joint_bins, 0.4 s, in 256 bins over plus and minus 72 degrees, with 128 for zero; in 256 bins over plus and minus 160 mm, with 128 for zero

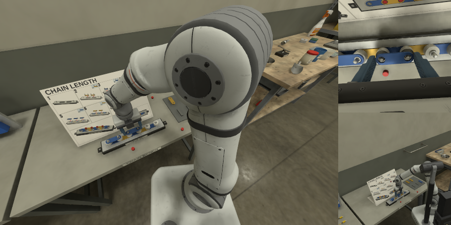R joints -48 10 122 0 48 26, 329 304 923, 0 0 -100, 39 -92 0, 74. Torso joints 406. Base. Camera 0 144 1434, 64 -5 -77, -8 -100 0

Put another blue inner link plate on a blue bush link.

128 129 129 128 126 128 152 128 128 128 128
